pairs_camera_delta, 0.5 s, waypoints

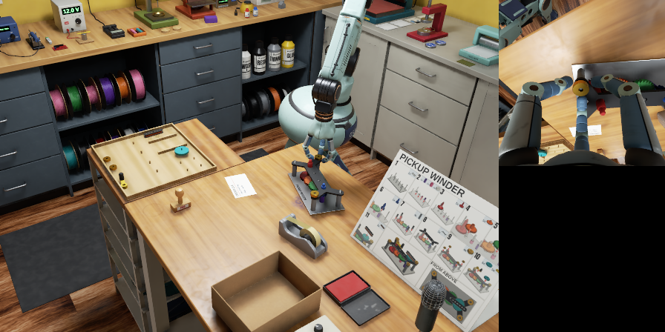R 242 -35 1733, -3 83 56, -34 52 -79, 33, tips 0 -25 146, 22 12 146, -21 12 146. Base. Camera 1824, 1 -83 -56

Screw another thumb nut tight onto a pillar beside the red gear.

position x=+0 y=+0 z=+0 rotation rx=+0.0 ry=-2.9 rz=-2.0 grip=-18 thumb thumb_x=+0 thumb_y=+12 thumb_z=+0 index index_x=-10 index_y=-6 index_z=+0 middle middle_x=+9 middle_y=-5 middle_z=+0 | base forward=+0 left=+0 turn_left=+0.0
